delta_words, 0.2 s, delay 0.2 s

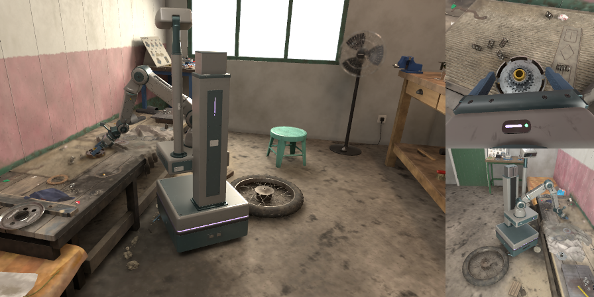R -758 708 1796, -75 64 -15, -19 0 98, 110. Base. Camera 750, 1 35 94, 100 -3 0

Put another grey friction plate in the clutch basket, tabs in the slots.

R right 10 up 30 away 7
